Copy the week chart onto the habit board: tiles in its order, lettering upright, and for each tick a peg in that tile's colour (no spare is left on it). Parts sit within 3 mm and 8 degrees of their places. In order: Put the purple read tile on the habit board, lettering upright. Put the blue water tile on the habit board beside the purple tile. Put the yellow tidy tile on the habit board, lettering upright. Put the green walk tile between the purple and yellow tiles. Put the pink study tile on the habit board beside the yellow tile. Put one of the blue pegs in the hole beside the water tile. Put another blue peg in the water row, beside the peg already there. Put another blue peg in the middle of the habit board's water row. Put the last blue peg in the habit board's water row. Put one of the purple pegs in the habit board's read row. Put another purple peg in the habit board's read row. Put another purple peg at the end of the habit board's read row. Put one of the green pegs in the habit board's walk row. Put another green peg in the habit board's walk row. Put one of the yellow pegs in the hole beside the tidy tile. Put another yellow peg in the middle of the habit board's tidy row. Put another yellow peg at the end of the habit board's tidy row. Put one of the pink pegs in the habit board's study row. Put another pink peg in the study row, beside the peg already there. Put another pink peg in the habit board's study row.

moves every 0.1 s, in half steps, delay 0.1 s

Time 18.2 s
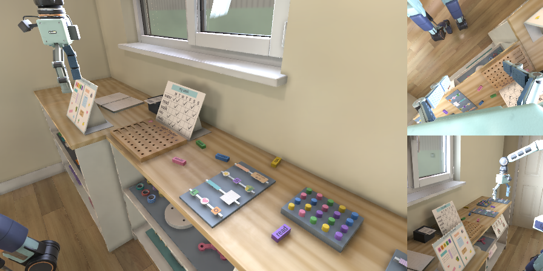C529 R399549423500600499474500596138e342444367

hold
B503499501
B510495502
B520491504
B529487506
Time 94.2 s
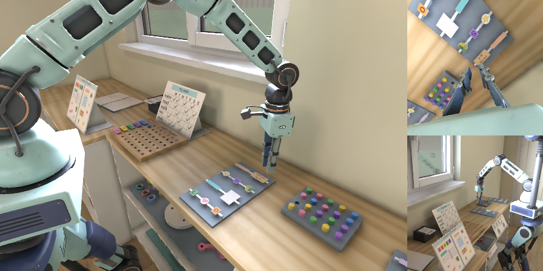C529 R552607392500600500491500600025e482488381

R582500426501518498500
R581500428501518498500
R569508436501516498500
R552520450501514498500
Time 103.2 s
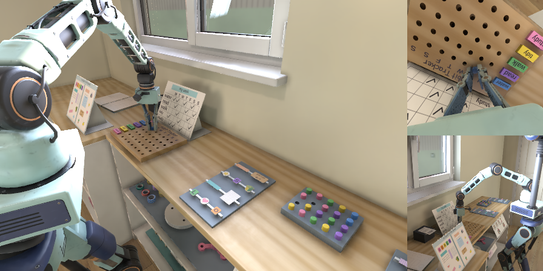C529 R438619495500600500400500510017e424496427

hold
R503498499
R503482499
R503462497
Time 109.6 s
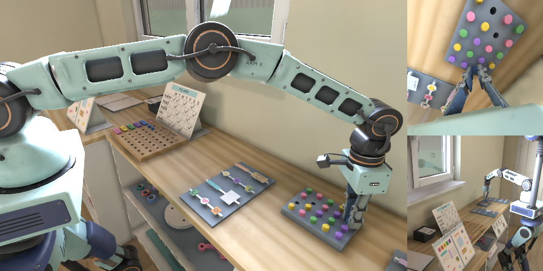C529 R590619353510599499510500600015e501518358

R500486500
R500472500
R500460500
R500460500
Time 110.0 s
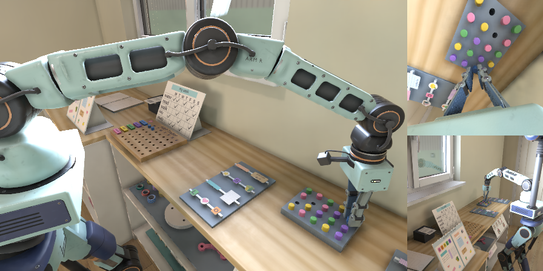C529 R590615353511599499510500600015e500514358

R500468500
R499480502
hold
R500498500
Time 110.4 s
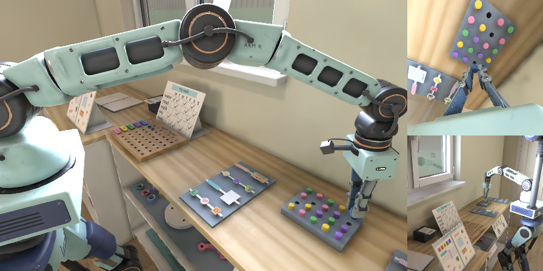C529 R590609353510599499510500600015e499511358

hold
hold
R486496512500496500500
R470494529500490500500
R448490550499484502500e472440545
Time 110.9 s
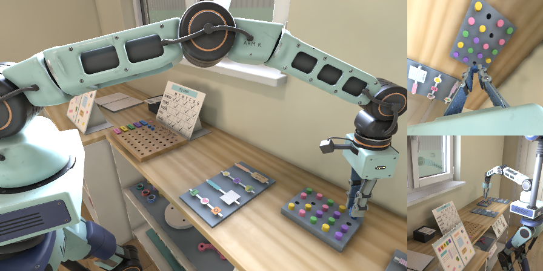C529 R588609354510599499508500600015e498506360

R431490564499480502500
R422492571499476502500
R416496573498474504500
R418498574498474504500
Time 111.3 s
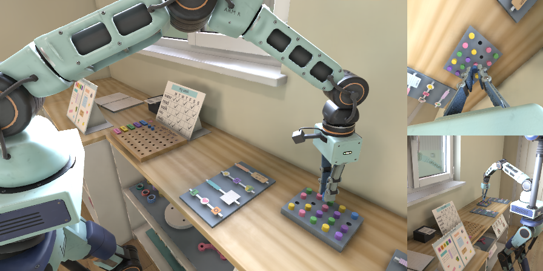C529 R573607368510599501491500600015e488491371

R420500574498474504500
R417500575498474504500
R417500575499476502500
R418500574501476503500
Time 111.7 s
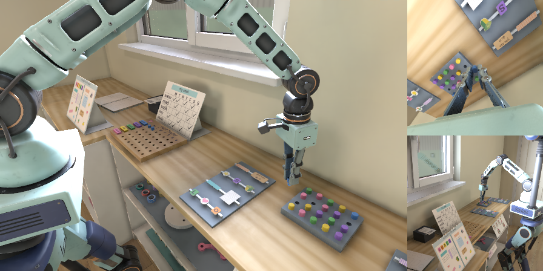C529 R555607385509600502472501596015e479481378

R418500574501474503500
R418500574499474502500
R418498574499476502500
R417498575499474502500
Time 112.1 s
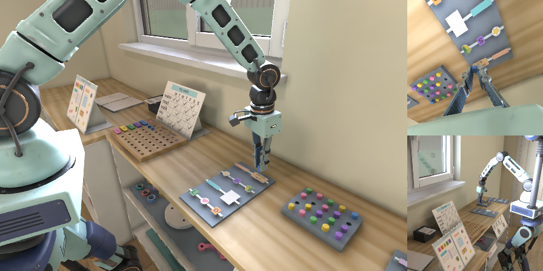C529 R537607401508600503454501589015e470474384

R420500574499474502500
R420500574501476503500
R417500575501476503500
R418500574501474503500e456490531
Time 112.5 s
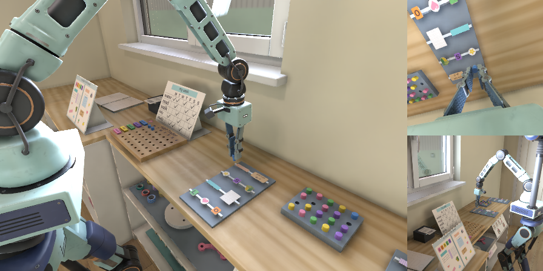C529 R519607418506600504438500578015e461470389

R417500575502474501500e455492533
R417500575500474500500e459492528
R418498574500476500500e462496527
R418500574502476501500
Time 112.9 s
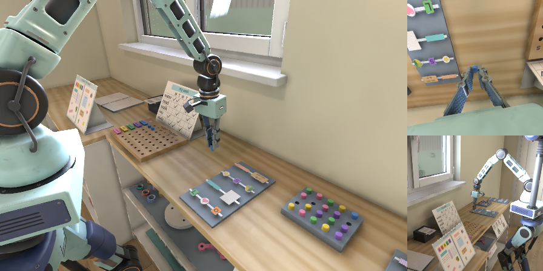C529 R501606434505600506424500564015e452469396

R418500574502474501500
R418500574502474501500
R419500576502474501500
R417500575502474501500
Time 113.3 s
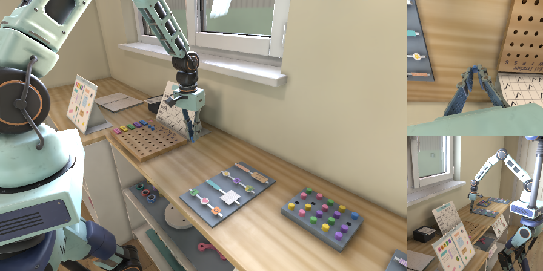C529 R483606451503600507413499548015e444470402

R417498575502474501500
R419500572503476499500
R418500574503476499500
R421500573503476499500
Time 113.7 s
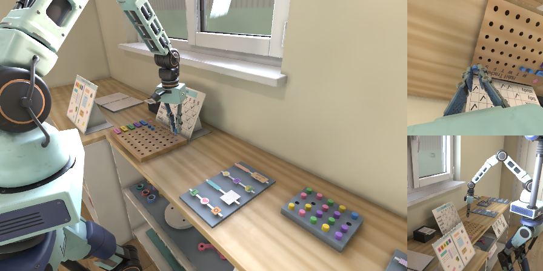C529 R465606467502600509405499531015e435472409

R424502570503476499500
R439512554503478499500
R457522538502482501500
R479526519502488501500
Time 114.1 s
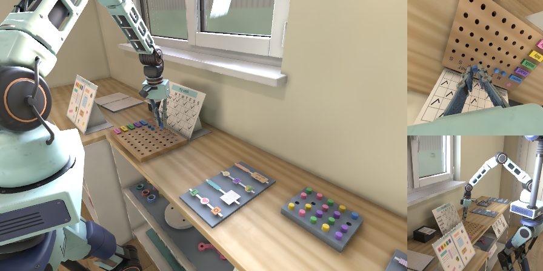C529 R450608481502599510401500514015e430478415

R493522506
R500510500502498501500
hold
R500500500
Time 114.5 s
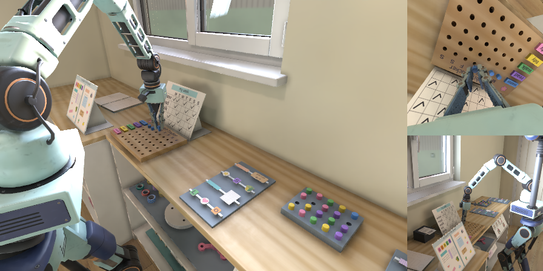C529 R449612483501599511400500510015e431479416

R498500499498500499500
hold
hold
hold
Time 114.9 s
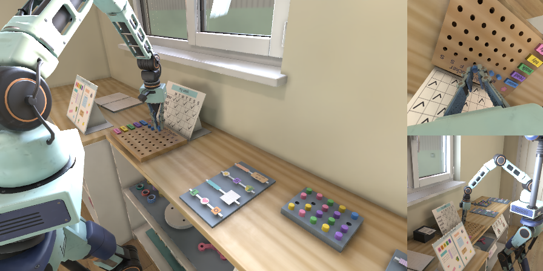C529 R448612482501599510400500510015e430479416

hold
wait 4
R500512500
R499522502
R499522502
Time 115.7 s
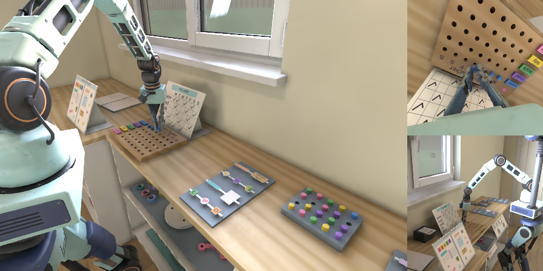C529 R448614483501599510400500510015e431481417

R500514500
R498514499
R500514500
R502516501
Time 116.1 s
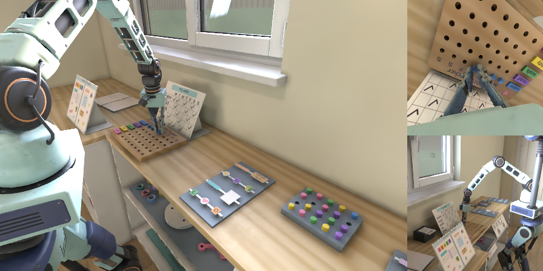C529 R448617483501599510400500509015e431483418

R500514500
hold
hold
R500502500500500500514
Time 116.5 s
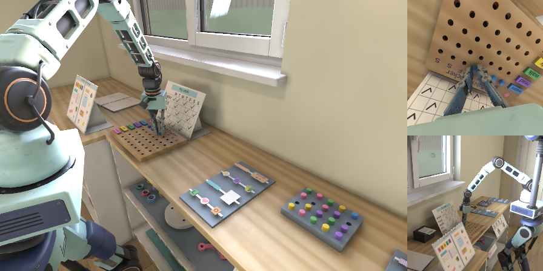C529 R448619483501599510400500509015e431484419

R500502500500500500510
hold
hold
R500498500
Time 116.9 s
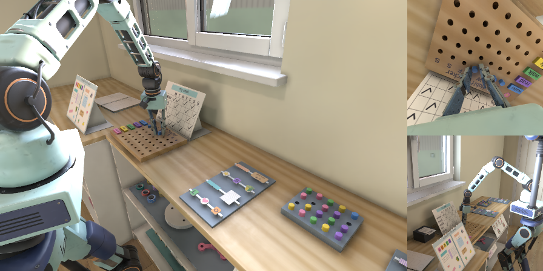C529 R448619483501599510400500510025e431484419

R500482500
R503462497
R521446483500506500500
R540442467498514499500e499456467
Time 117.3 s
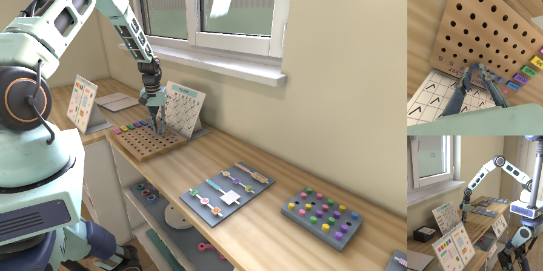C529 R450612481501599510401500511025e431479415

R563462449498522499500e509464469
R578488436498528499500
R587500429497530501500
R585500430497530501500
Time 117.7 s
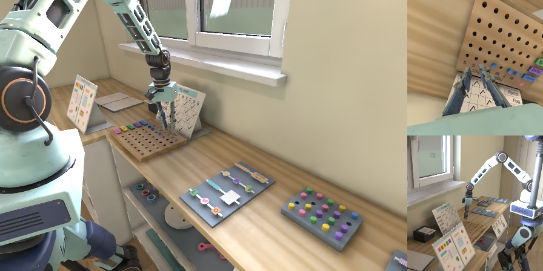C529 R466607468503600509405500530025e436473409

R585500430498530499500
R585500428496530498500
R585500430496528498500
R585500430498528499500
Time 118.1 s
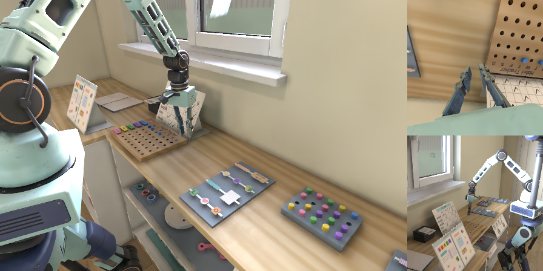C529 R484607452505600506414501551025e443471403

R586500428499530497500
R585500430499530497500
R584500432499530497500
R585500430498528499500
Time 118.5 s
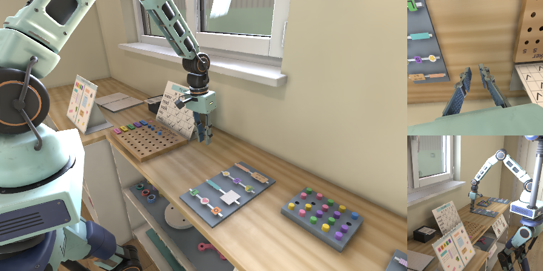C529 R503607437508600504428503569025e452471398

R583500429499528497500
R583500429499530497500
R584498432499530497500e532514486
R587498431500528496500e533514484
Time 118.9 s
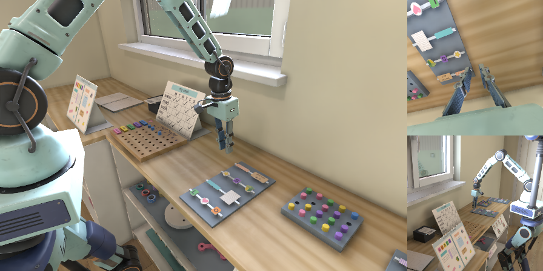C529 R521606421510600502445504584025e460473394

R583500429502528496500e537516481
R583500429502530496500e538520482
R585500430500530496500e541522481
R584500432500528496500e542526479
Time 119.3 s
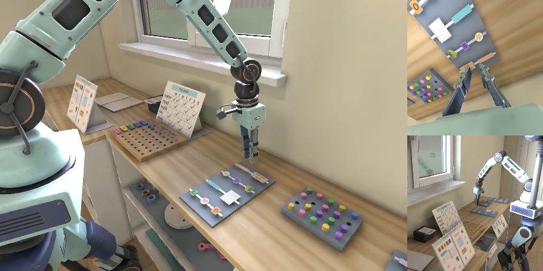C529 R540606405512599500465504594025e469477389

R585500430502528496500e542530479
R583500429502530496500e540532478
R583498429500530496500
R583500429502528496500
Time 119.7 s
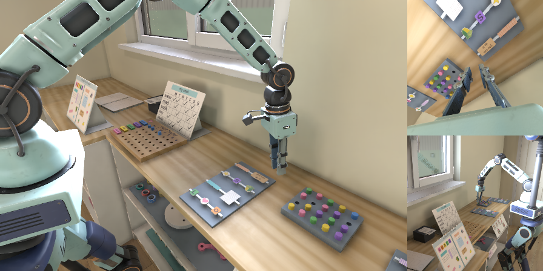C529 R558606389514599497487505599025e478484384

R585500430502528494500
R585500430502530494500
R584500432502528494500
R583500429502528494500
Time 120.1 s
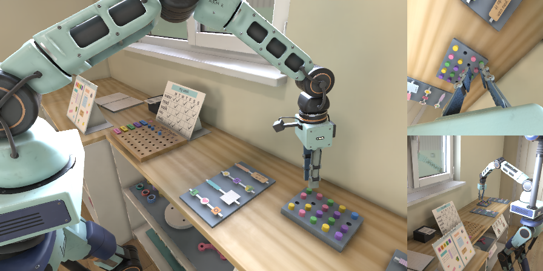C529 R577606374516599495509503600025e488495377

R583500429502530494500
R579500434503528493500
R562512448501524492500
R541524465501520494500
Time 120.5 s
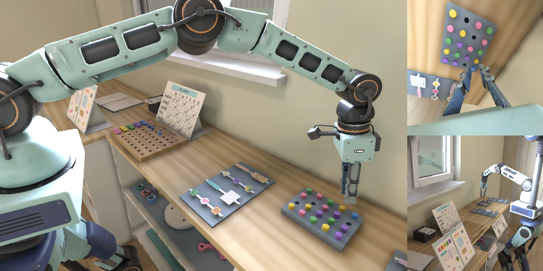C529 R593607360518598493530501595025e497510367

R522526485502512496500
R509520495
R502510501
hold
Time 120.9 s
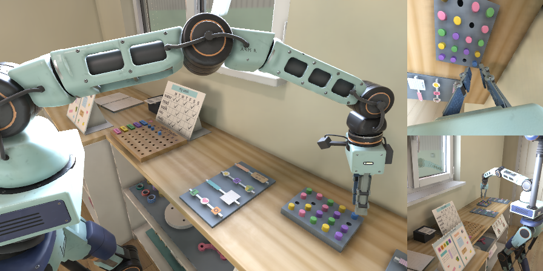C529 R596612358519598493535500594025e499516365

R499500502
hold
hold
hold
R500514500
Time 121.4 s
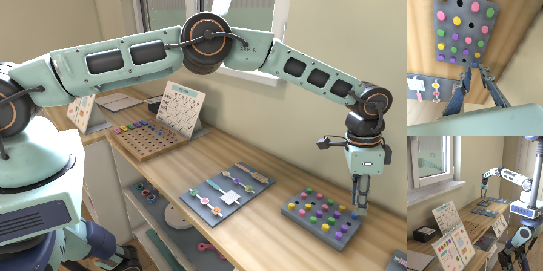C529 R596612358519598493535500594025e499515365

R500526500
R501528498
R503520499
R500520500
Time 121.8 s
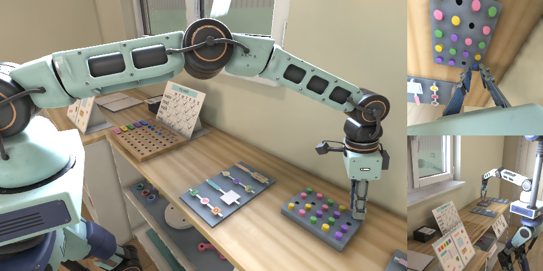C529 R596616358519598493535500594025e499519365

R500518500
R500510500
hold
R500502500500500500484
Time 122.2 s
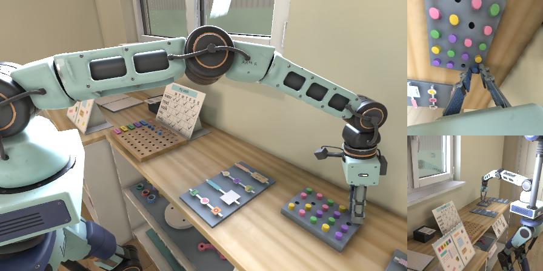C529 R596619358520598493535500594025e500520365

hold
hold
hold
hold
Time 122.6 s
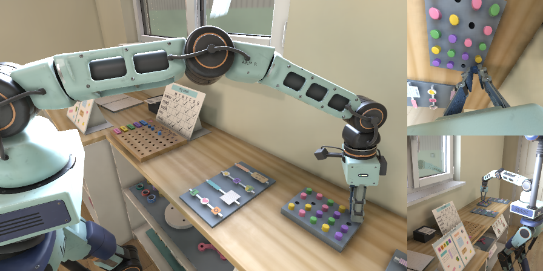C529 R596619358519598493535500594015e500521365

hold
R500498500
R500490500
R500478500
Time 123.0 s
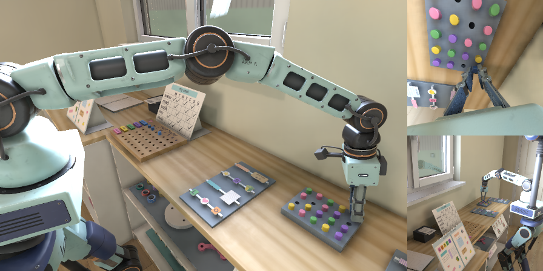C529 R596619358520598493535500594015e499520365

R500466500
R500460500
R499464502
R500472500
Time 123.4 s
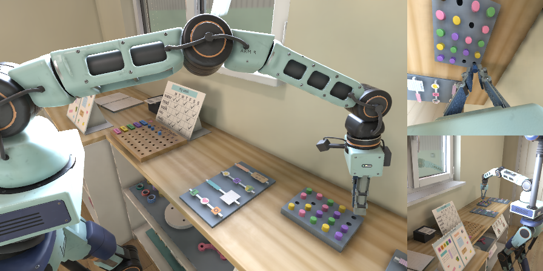C529 R596611358520598493535500594015e499515365

R500486500
hold
hold
hold
R484500511500496500500
